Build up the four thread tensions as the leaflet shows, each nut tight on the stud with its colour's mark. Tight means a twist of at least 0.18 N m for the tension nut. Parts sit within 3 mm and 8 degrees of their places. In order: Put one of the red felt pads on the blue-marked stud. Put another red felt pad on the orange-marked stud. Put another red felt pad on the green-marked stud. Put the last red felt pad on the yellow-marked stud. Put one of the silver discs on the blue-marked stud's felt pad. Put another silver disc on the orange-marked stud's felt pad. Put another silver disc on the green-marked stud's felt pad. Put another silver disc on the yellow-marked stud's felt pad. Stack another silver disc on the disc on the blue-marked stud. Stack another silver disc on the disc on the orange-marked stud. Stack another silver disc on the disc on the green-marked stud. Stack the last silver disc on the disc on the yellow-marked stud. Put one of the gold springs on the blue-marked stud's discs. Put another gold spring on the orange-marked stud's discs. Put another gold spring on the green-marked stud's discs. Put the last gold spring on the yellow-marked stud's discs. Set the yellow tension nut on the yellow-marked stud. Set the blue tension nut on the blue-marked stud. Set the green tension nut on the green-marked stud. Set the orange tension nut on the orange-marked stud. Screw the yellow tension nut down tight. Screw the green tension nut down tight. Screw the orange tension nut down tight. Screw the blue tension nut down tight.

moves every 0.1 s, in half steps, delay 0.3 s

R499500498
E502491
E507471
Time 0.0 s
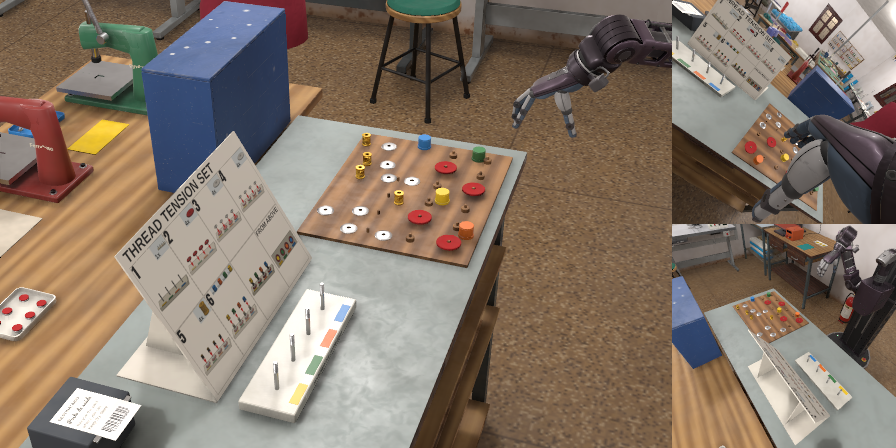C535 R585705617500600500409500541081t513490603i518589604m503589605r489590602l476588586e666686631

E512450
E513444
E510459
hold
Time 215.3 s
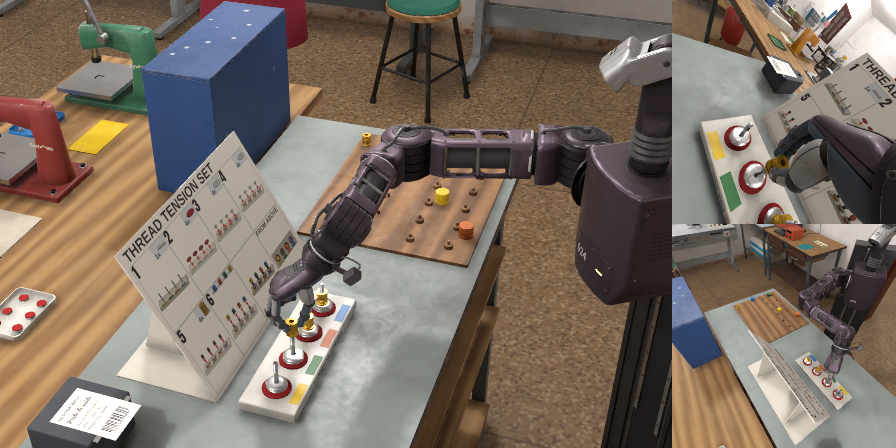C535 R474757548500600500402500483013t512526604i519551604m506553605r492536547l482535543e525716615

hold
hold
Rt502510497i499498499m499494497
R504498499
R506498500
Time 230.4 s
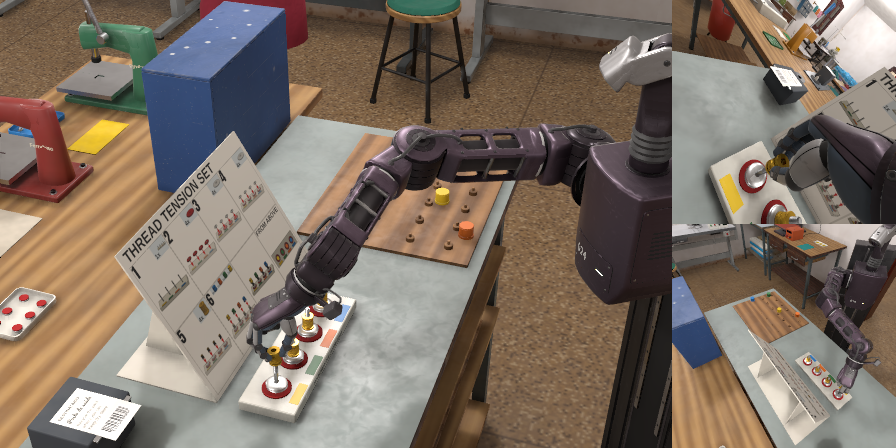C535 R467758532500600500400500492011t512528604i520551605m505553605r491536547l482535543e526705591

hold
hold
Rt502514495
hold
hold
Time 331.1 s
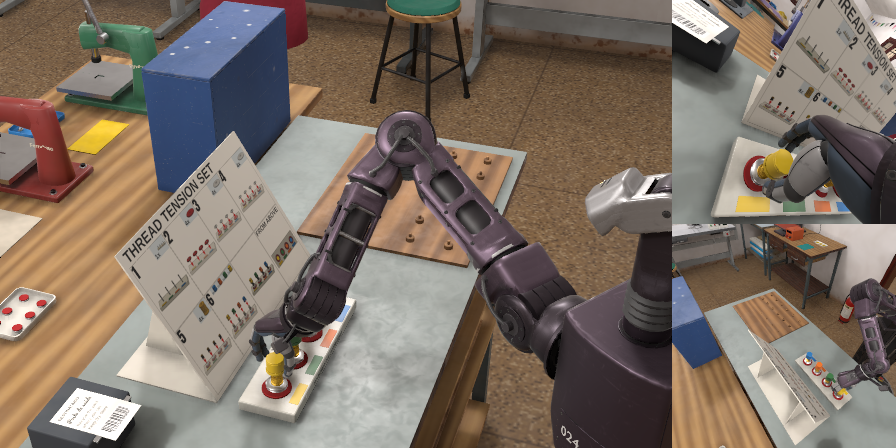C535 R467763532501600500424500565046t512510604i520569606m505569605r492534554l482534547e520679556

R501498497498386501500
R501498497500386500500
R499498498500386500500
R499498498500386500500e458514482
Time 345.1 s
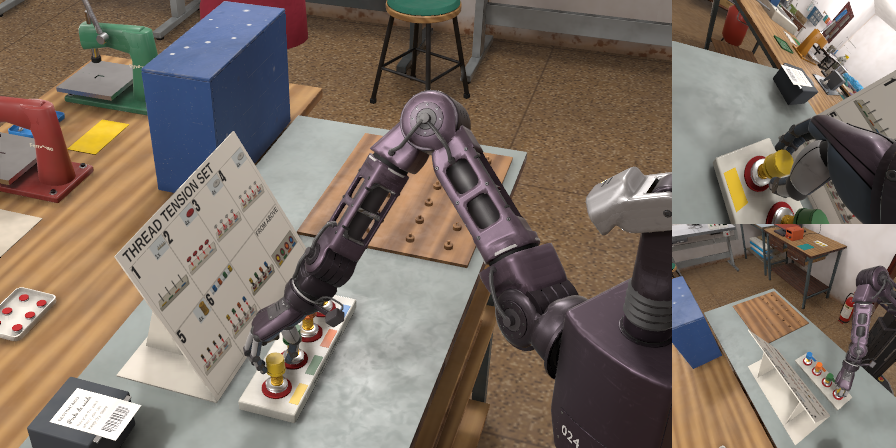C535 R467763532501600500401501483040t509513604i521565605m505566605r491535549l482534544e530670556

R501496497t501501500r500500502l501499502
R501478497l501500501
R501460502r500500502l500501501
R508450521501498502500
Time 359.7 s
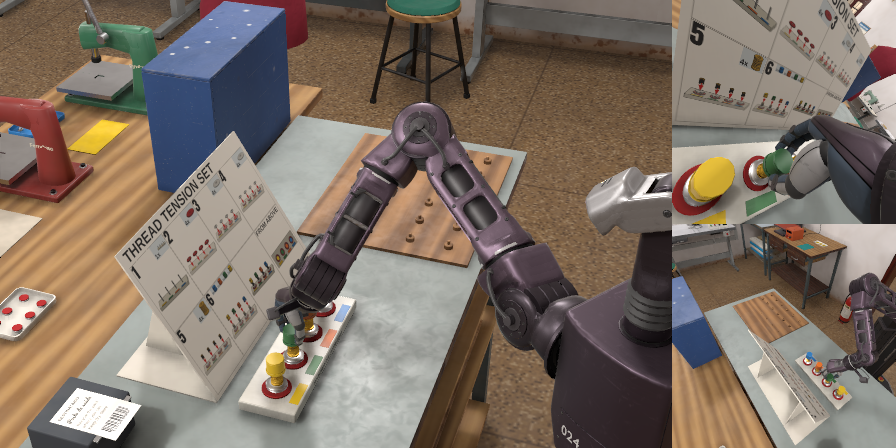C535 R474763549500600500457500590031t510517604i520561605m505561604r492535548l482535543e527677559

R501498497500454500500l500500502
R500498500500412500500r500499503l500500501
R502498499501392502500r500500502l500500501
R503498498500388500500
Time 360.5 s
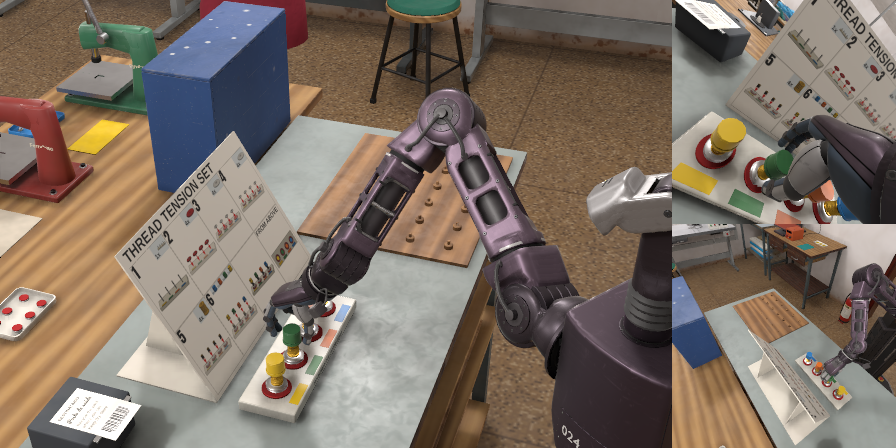C535 R473763549500600500407500538045t513510605i520568605m505568605r492534555l481534549e538672561

R502500499500388500500
R500500500500386500500e457536506
R499500498499388498500
R502500499499388498500
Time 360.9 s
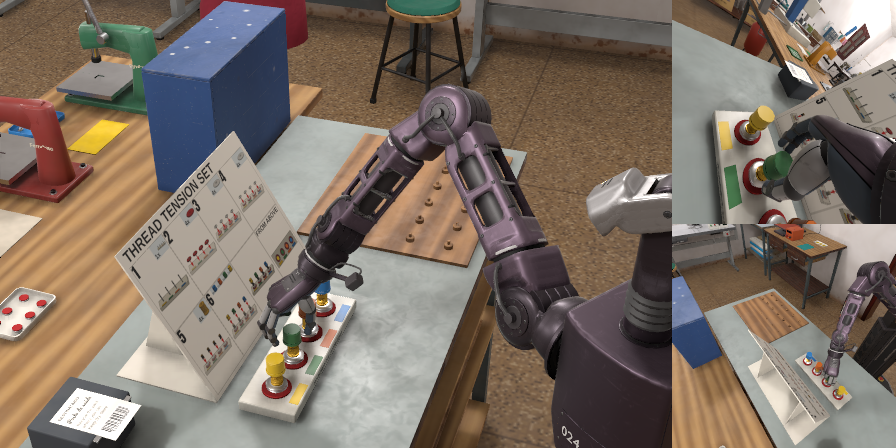C535 R473762548500600501410500457045t513510605i520568605m505568605r492534556l482533550e536669558

R501500497499388498500
R501500497500396500500t500506500i500494500m500494500
R502500499500430500500t500512500i500488500m500488500
R501500497500472500500t500512500i499488500m500488500
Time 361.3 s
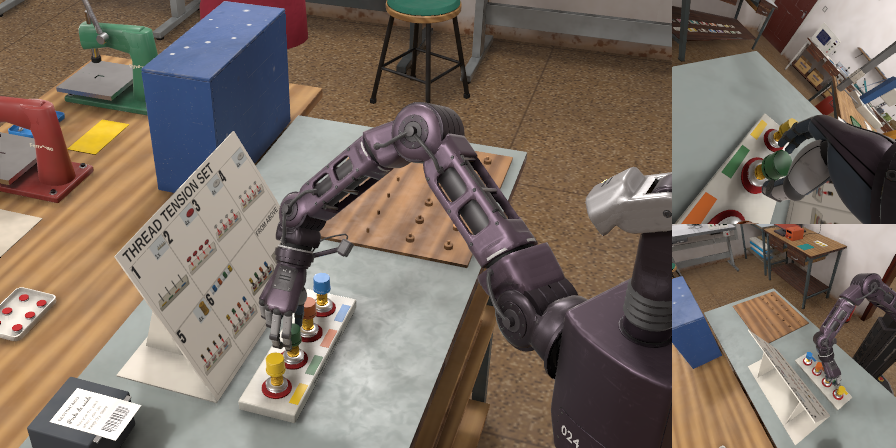C535 R473762548500600500472500404045t513510605i520568605m505568605r492534556l482533550e527677559

R502498496500492500500t500503499i499499500m500498499
R502498496500502500500t501512497i499496499m500496498r500500498l500500499
R501500497500538500500t502524492i499490497m500491496l500500498
R501500497500576500500t503532487i499485495m499486494r500500497
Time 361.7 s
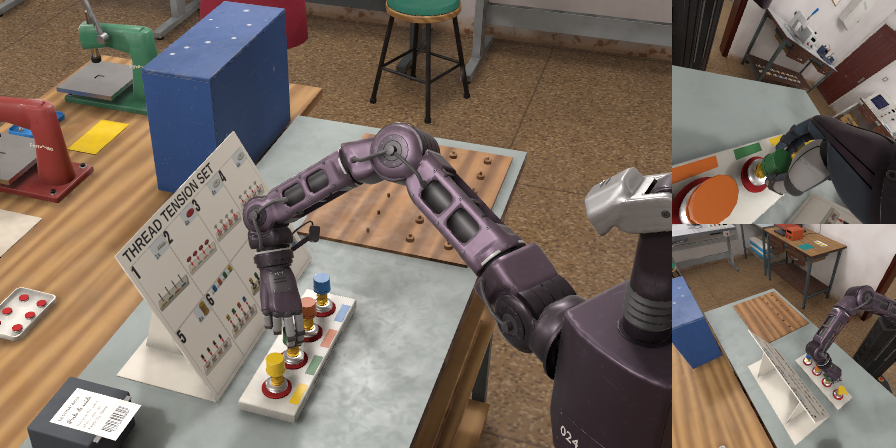C535 R473763548500600500524500403026t513519605i520558605m505558605r492534556l482533550e520685559

R502498496500596500500t504530488i498487496m499488495l501500498
R501498494500600500500t505531487i498485496m500487495r500500498l501501498
R500498496500602500500r500500498
R500498496500602500500t506531487m500487495r500500498l500500498
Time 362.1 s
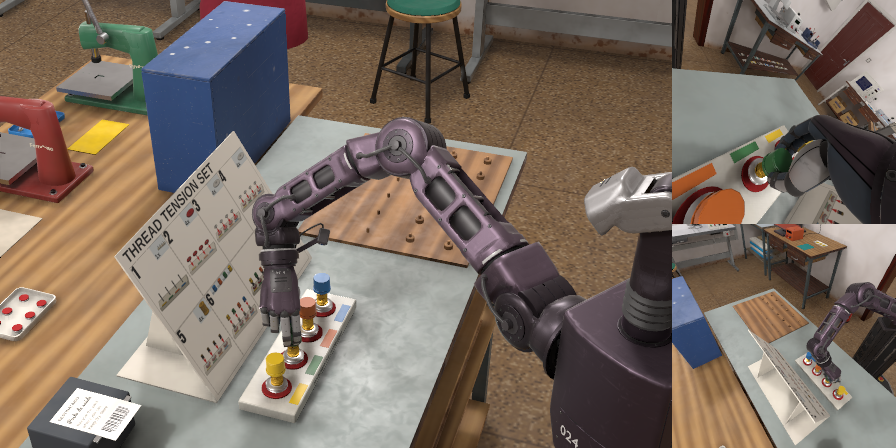C535 R473763549500600500498500400022t511522604i520557605m505555604r492534553l482533548e523681560

R500498496500602500500i497487496r500500498l500500498
R500498496500600500500t508528489i497489496m499488495r500500498
R500498496500602500500t509526491i498490497m499490496r500500498l500501498
R500498496500602500500t508524492i499491497m500491497
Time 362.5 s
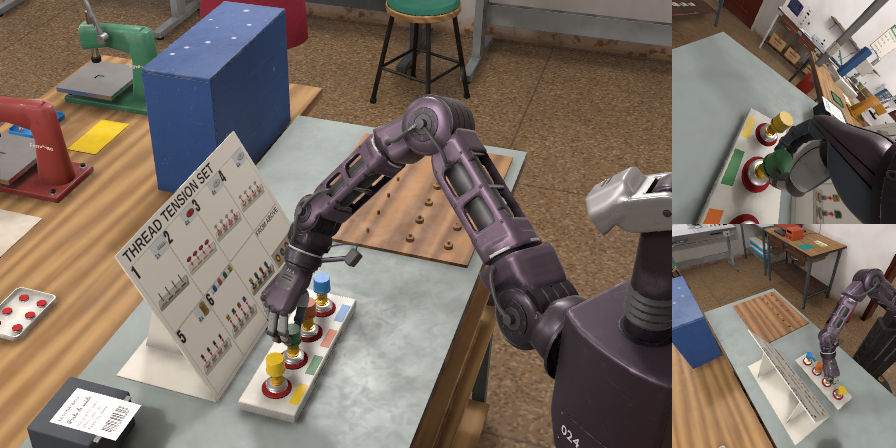C535 R473763549500600500431500427021t509522604i521555605m506555604r492534551l483533546e533672559

R500498496500600500500t507523492m500492497r499501498
R500500496500600500500t506522493l500501499e490520511
R498500494500600500500
R498498494500602500500t506523492r500501499
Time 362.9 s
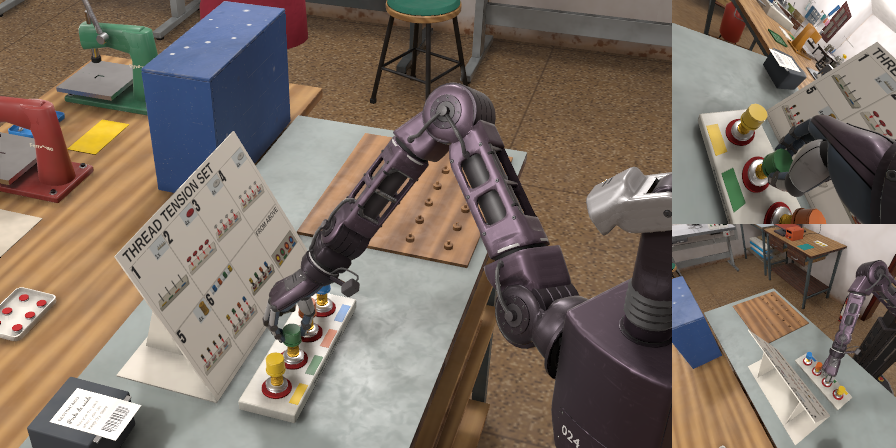C535 R473763549500600500400500493022t511521604i520556605m505555604r492534549l482534544e540669560

R498500494500602500500
R498500494500594500500t505518495i499492498m500493498e438526485
R498498494500562500500t502506499i499497499m500498499
R498498494502528499500t500499500i500501500m500501500r500499500
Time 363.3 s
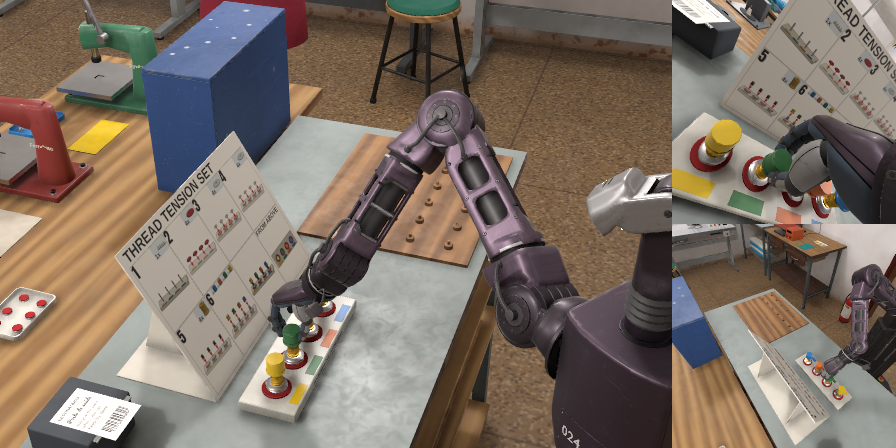C535 R473763549500600500421500561022t512521604i520556605m505555605r491535547l482535543e535674561

R500500496500508500500t500497500i500503500m500503500
Rt501495500i500504500m500504500
Rt502488500i500512500m500512500r500499502l500498502
Rt501491500i500508500m500511500r500499505l500498504
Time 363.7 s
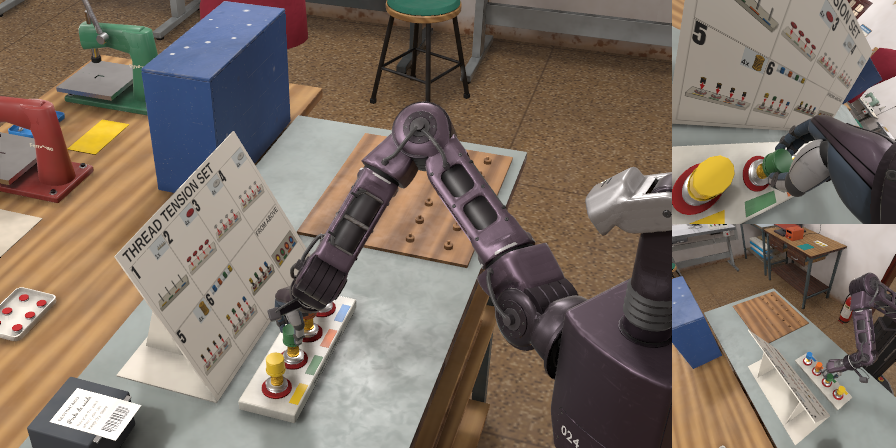C535 R474763549500600500457500590024t511521604i520558605m505557605r492535547l482535543e527677559

Rt501495500m500507500
Rm500501500
R501498497500492500500r500501503l500501503
R499498498500454500500r500501503l500500503
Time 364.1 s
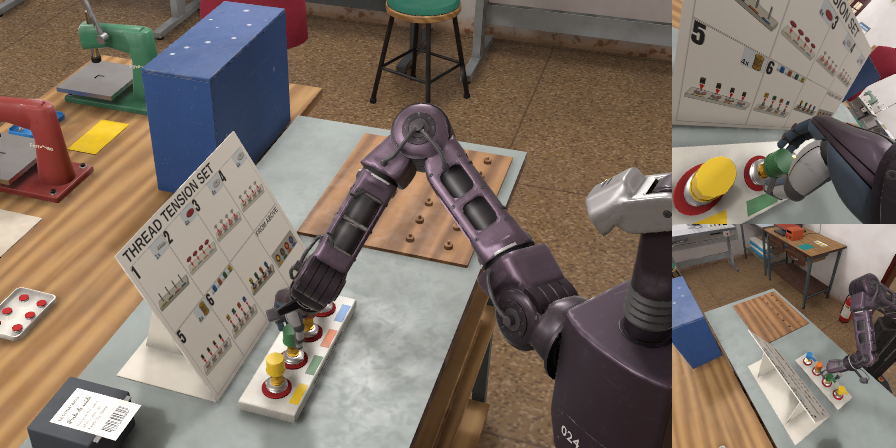C535 R473763549500600500457500590044t512511604i520568605m505567605r492533549l482533545e527678559

R499498498500412500500l500500502
R502498499500392500500r500500502e558466506
R503498498500386500500l501500501
R502498499500386500500
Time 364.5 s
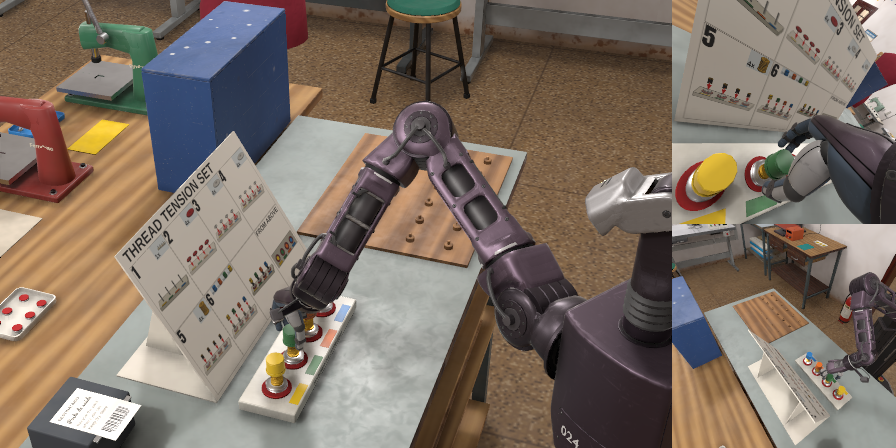C535 R473763549500600500445500584045t513510604i520568605m505568605r492534554l482533548e529676560

R500498500500388500500
R499498498498388501500
R501498497498386501500e471504492
R502500499500386500500
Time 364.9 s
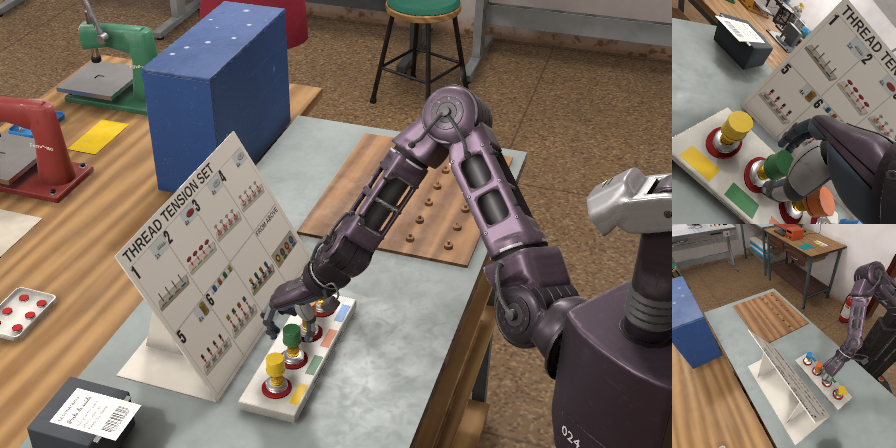C535 R473763549501600500402501517045t513510604i520568605m505568605r492534556l482533550e539670561

R503500501502388499500
R502500499500388500500
R501500497499388498500
R501500497499388498500
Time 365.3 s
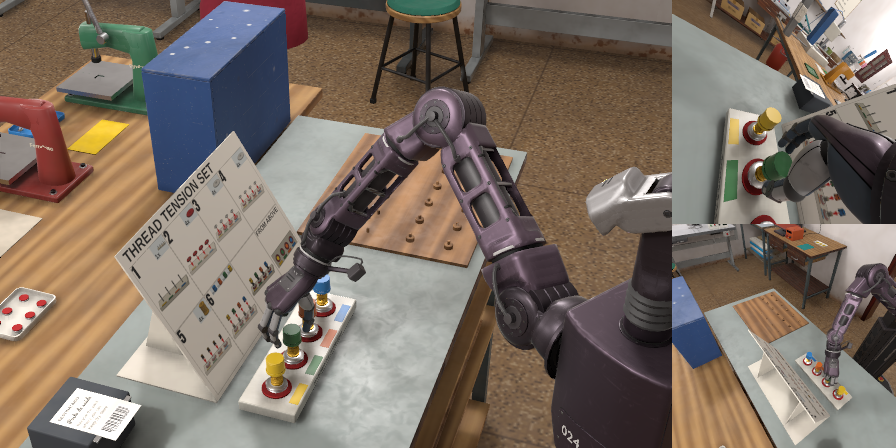C535 R473763549500600500428500431045t513510604i520568605m505568605r492534556l482533550e532672559

R501500497500394500500t500506500i500494500m500494500
R501500497500432500500t500512500i500488500m500488500
R501500497500472500500t500512500i500488500m500488500
R502498496500492500500t500502500i500499500m500499500
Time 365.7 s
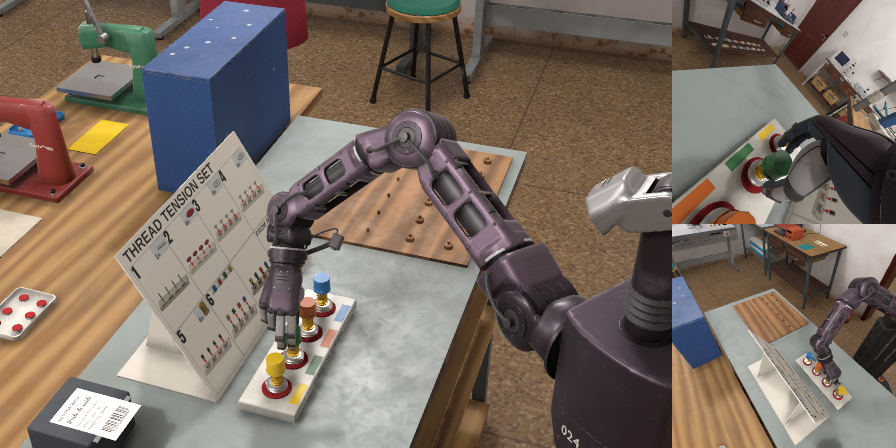C535 R473763548500600500493500400045t513510604i520568605m505568605r492534556l482533550e524680560

R502498496500502500500t501507498i499498499m500499499r500500499l500500499
R501500497500538500500t502519494i499493498m500493497r500500497l500500498
R501500497500576500500t503530489i498486496m500487495
R502498496500596500500t504529489i498487496l500500498
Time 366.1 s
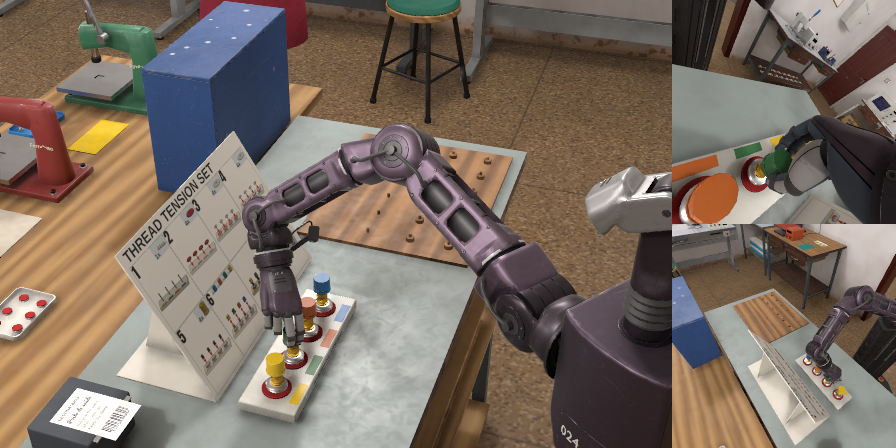C535 R473763549500600500525500403026t512518605i520558605m505557605r492534556l482533550e520685559

R502498496500602500500t505530488i498485495m500487495r500500498l501500498
R501498494500602500500t506531488r500500498
R501498494500602500500r500500498l500500498
R501498494500602500500r500500498l500500498
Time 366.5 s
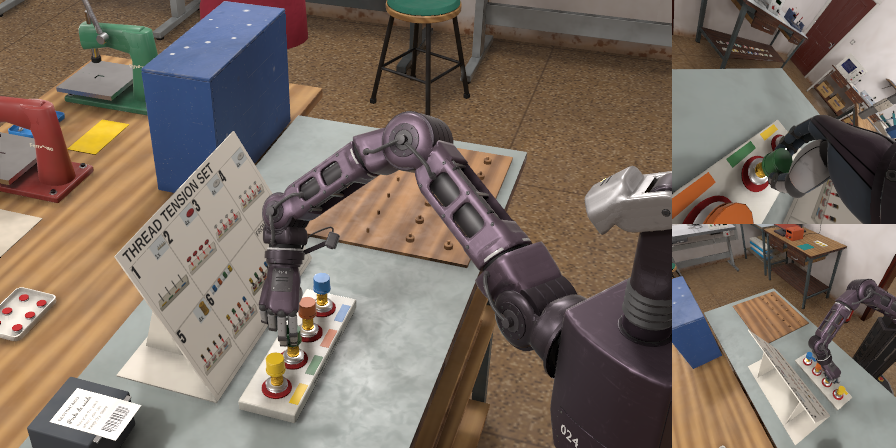C535 R473763549500600500481500402022t511521604i520556605m505555604r492534553l482533548e526679560

R501498494500602500500
R501498494500602500500t508530488i498487496m499489495r500500498l500501498
R501498494498602501500
R501498494500602500500
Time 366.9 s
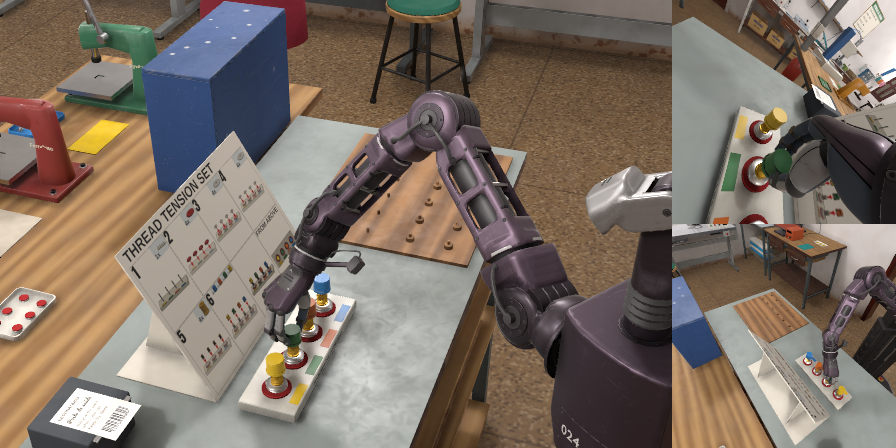C535 R473763549500600501420500440022t510521604i520555604m506555604r492534551l482533545e535670559

R501498494500602500500t508528489i498488496m500490496r500501499l500501499e492518510
R498498494500600500500
R498498494500600500500t508527490
R498500494500602500500r499501499e442528492
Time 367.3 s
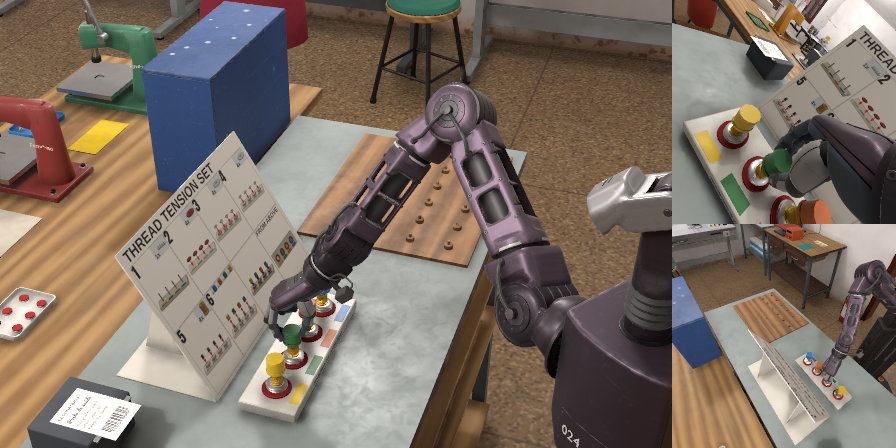C535 R473763549500600500401500510021t510521604i520556605m504555604r492534549l482534544e540670561

R498500494500596500500t506521493i498490497m500493497e440524484
R498498494500564500500t502507498i499497499m500497499r501500500
R497500495500526500500t500499500i500501500m500501500r501499501
R497498495500508500500t500497500i500503500m500503500
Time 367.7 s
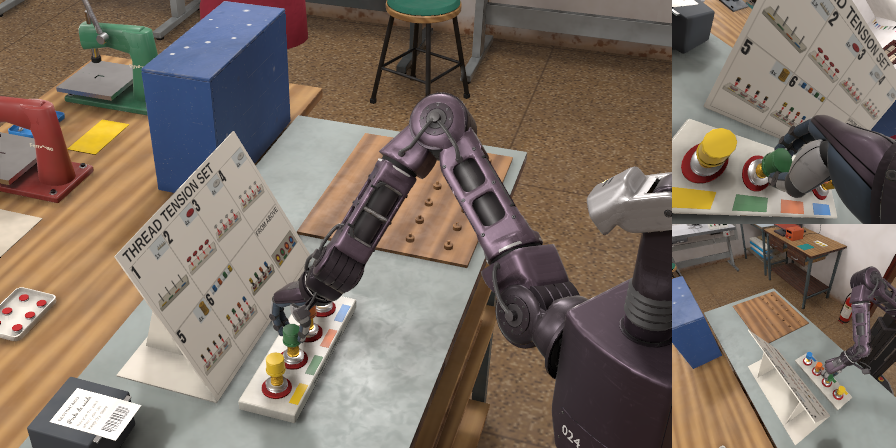C535 R474763549500600500433500574021t511521604i521556605m505555604r492535548l482535543e532675561

R500498496t501495500i500505500m500504500
Rt502489500i500512500m501512500r499500502l500499503
Rt502491500i500509500m501512500r499500505
Rt501495500m501506500l500498505
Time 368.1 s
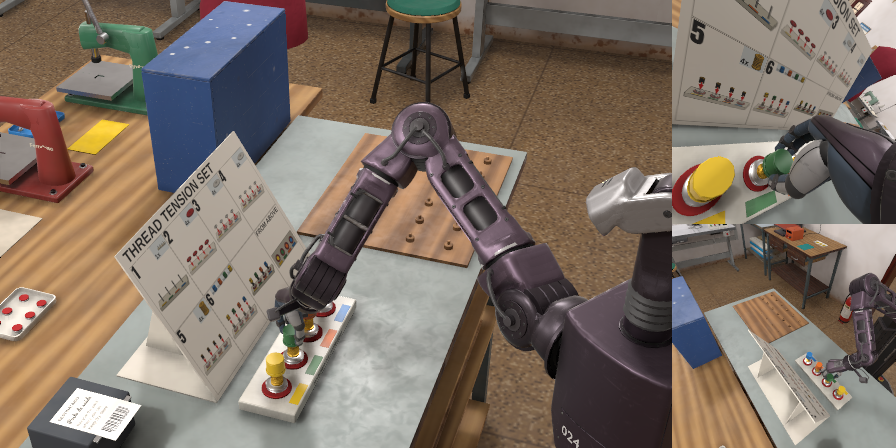C535 R473763549500600500457500590026t510519604i521558605m504558605r493534548l482535543e527677559

Ri499501500r500500502l500500503
Rr500500502l500500502
R502500499t501501500l500500501
Rr500500502l500500501
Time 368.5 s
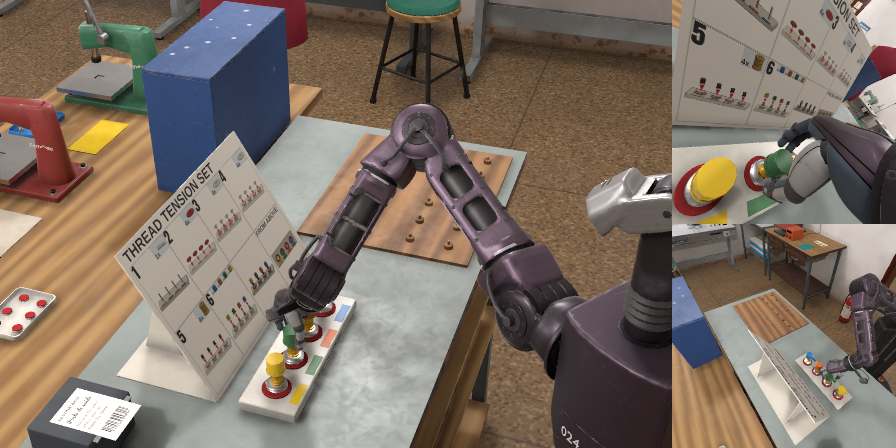C535 R473763549500600500457500590046t512510604i521568605m505569605r492534552l482534546e527677559

hold
Rl501500501
hold
R502498499500474500500
R499498498500430500500
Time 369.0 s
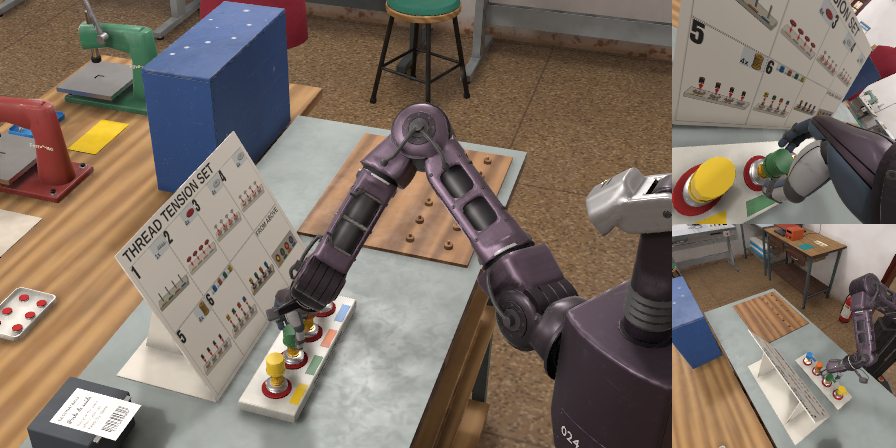C535 R473763549500600500457500590045t513510604i520568605m505568605r492534555l482534549e527677559

R502498499500398500500e555466505
R503498498500388500500
R503498498500386500500
R501498497501388502500
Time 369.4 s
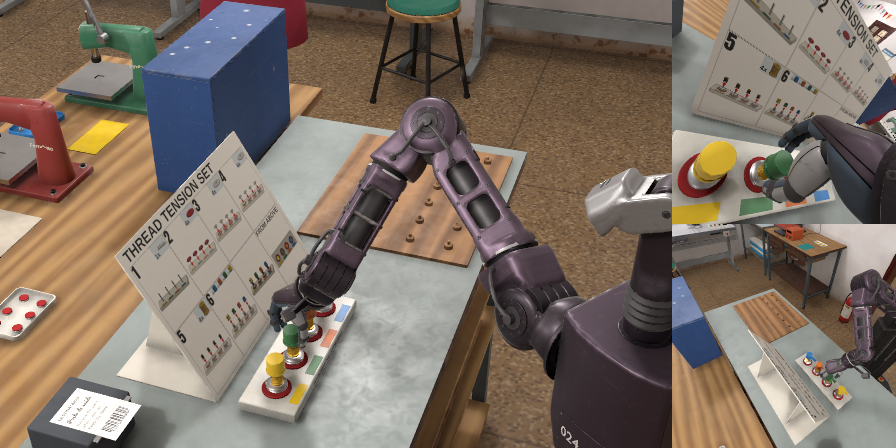C535 R473763549500600500430500572045t513510604i520568605m505568605r492534555l482533549e531675560

R499498498501386502500
R499498498500386500500
R500500500499386498500e463512495
R502500499499388498500
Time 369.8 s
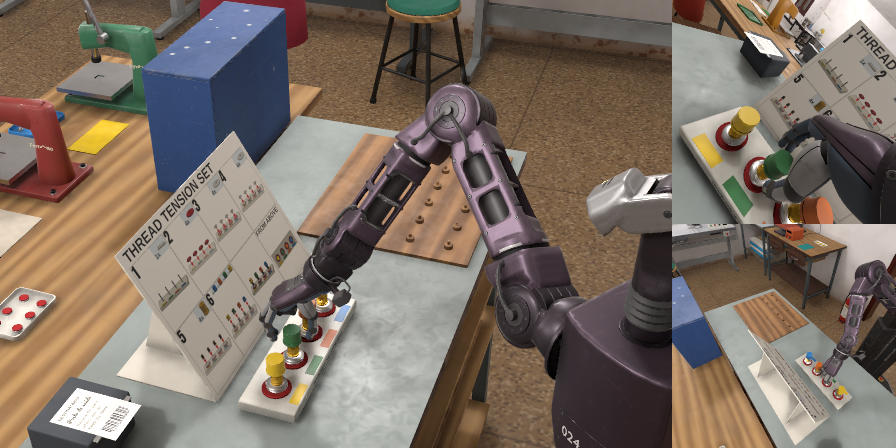C535 R473763549500600501400500497045t513510604i520568605m505568605r492534555l482533549e540670561

R503502501499388498500
R501500497500388500500
R501500497500388500500
R501500497500388500500
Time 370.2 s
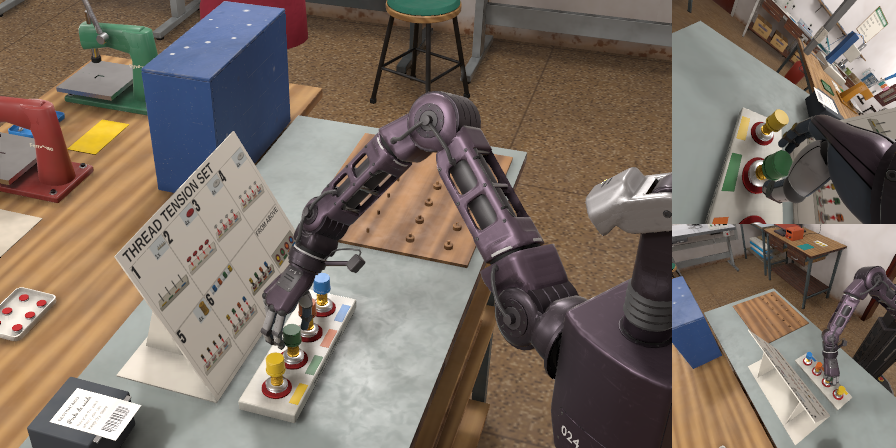C535 R473763549500600500436500423045t513510604i520568605m505568605r492534555l482533549e534671559

R501500497499412498500t500512500i500488500m500489500
R501500497501456497500
R501498497500484500500t500511500i500489500m500489500
R501498497500494500500t500502500i500499500m500499500
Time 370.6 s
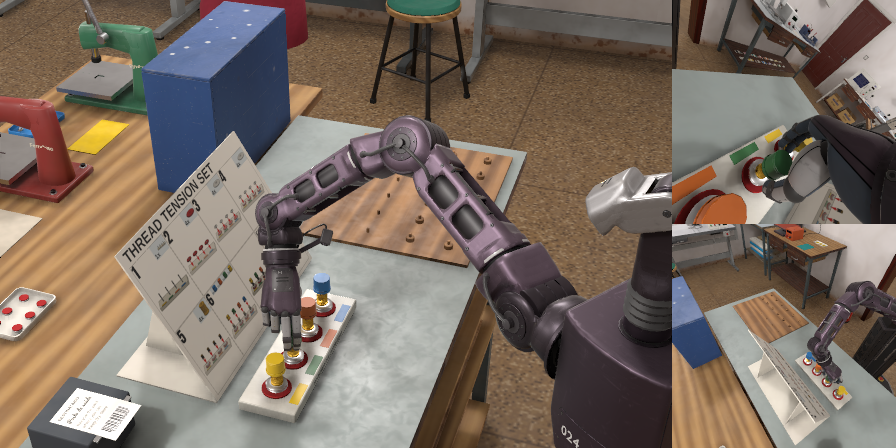C535 R473763549499600500512500401044t513511604i520568605m505568605r492534555l482533549e523682560

R501500497500518500500t501514496i499495498m500496498r500500499l500500499
R501500497500558500500t502525491i499489496m499491496r500500497l500500498
R502498496500588500500t503529488i498487495m499489495
R502498496500600500500t504530488i498485495m499487495l500500498
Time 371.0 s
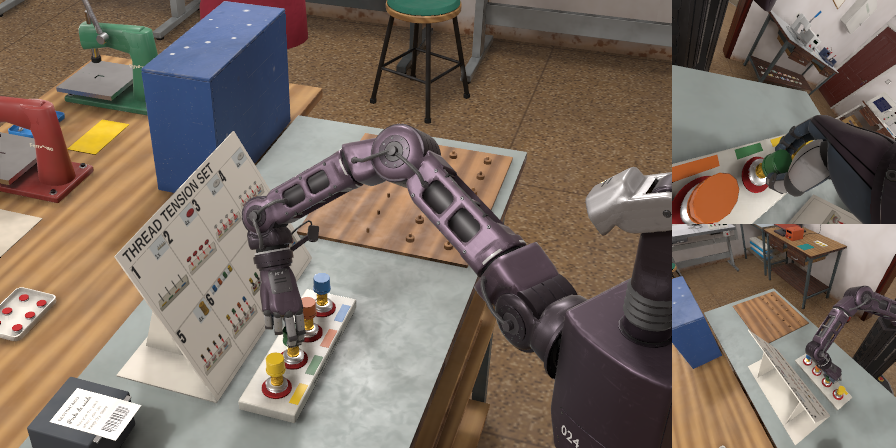C535 R473763549500600500524500403026t513520604i520558605m505558605r492534555l482533549e520686560

R501498494500602500500i498485495r500500498l500500498
R500498496500602500500t506529488r500500498
R500498496500600500500r500500498l501501498
R501498497501602502500
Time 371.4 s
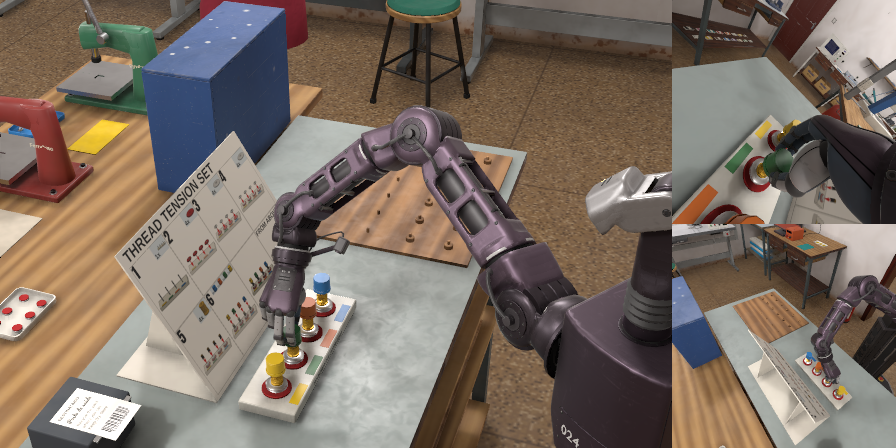C535 R473763549500600500462500407021t511522604i520556604m504556604r492534552l482533547e528678560

R500498496501602502500r500500498l500501498
R500498496500602500500
R500498496500600500500
R500498496500598500500t507530487r500501499l500501499
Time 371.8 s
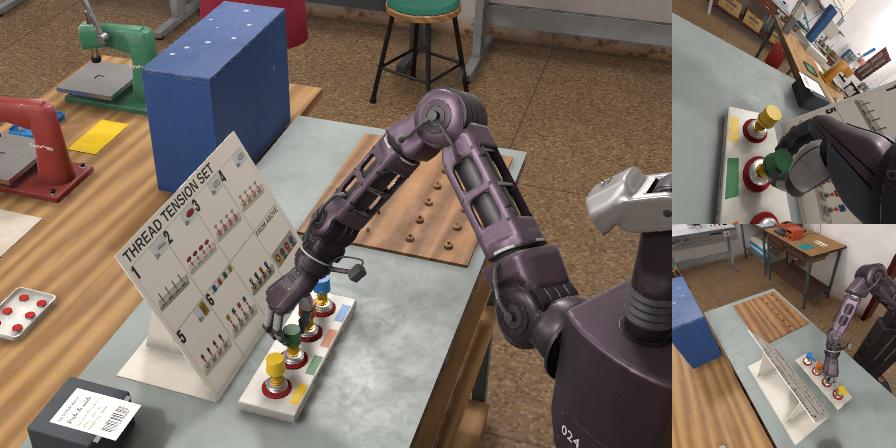C535 R473763549500600500410500457021t511522604i520556604m504555604r492534550l482534545e536670559

R500498496500600500500e479516504
R500498496500600500500
R500498496500600500500i498484495r499501499
R498498497500600500500e442532492
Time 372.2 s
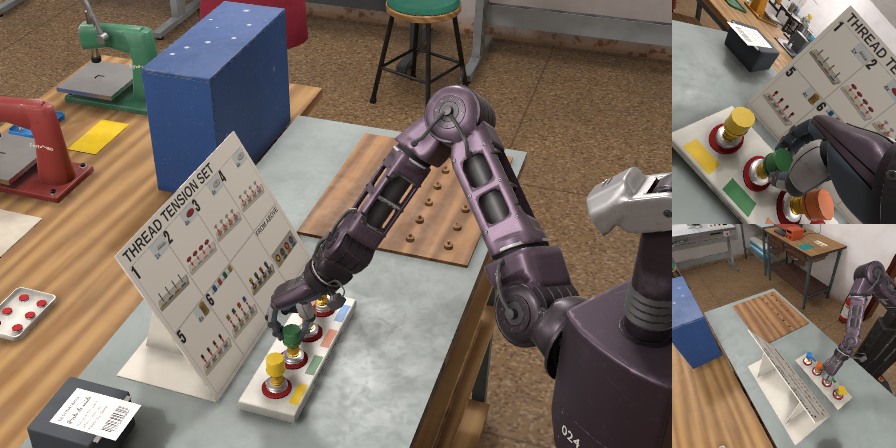C535 R473763549500600500404500528021t512522604i520556605m504555604r492535548l482535543e540671561

R500498496502580499500t503516496i499492498m500494498
R500498496502544499500t499500500i499500500m500500501r501499501e469510489
R499498498500516500500t500498500i499502500m500502500
Rt501496500i500504500m500504500
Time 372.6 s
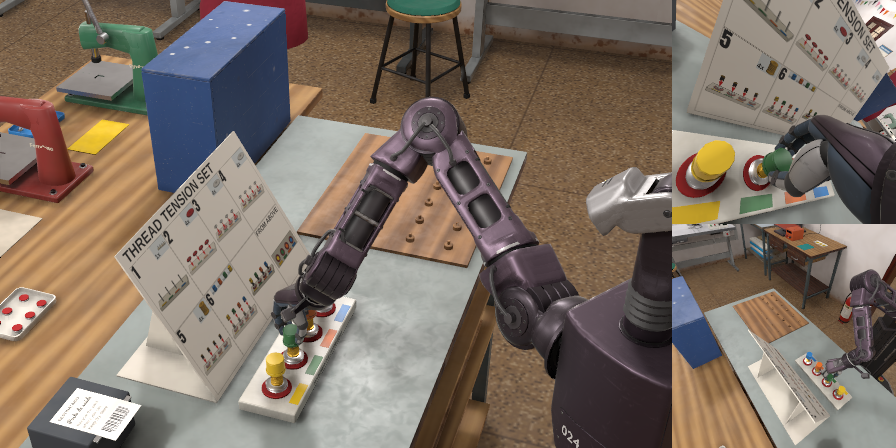C535 R474763549500600500446500584021t512522604i521557605m504555604r491536547l482536543e530676560

R501500497t501489500i500511500m500511500r500500502l500500501
Rt501489500m501511500r500499503l500498504
Rt501493500i500505500m501507500l500499503
Rt501498500i500501500r500498503l500498504
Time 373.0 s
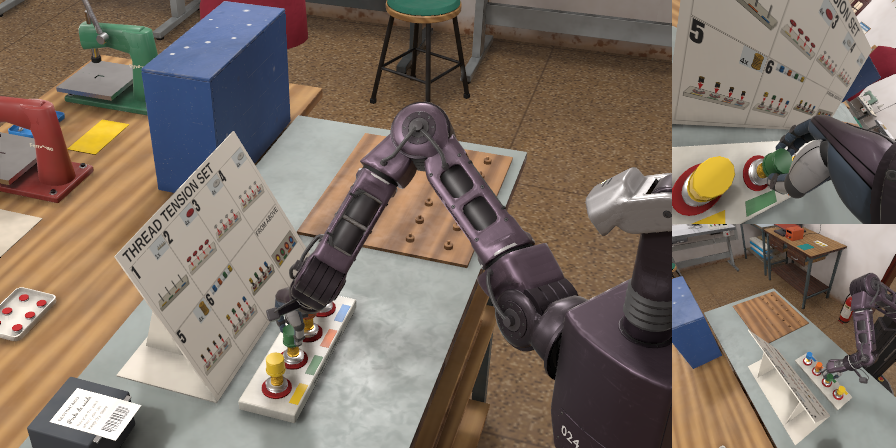C535 R474763549500600500457500590029t512518604i520560605m504559605r492535548l482536543e527677559

R501498497500492500500t500501500r499500504l500499503
R501498497501454502500l501499503
R500498500501412502500r500500501
R502498499500392500500r500500501e559466507
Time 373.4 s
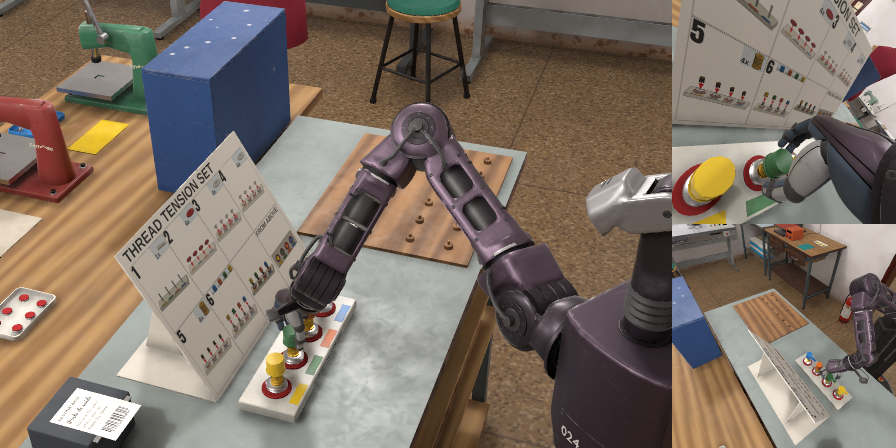C535 R473763549501600500455500589045t513510604i520568605m505568605r492533553l482533548e527677559

R503498498500388500500
R501498497500386500500
R499498498500386500500
R499500498500386500500
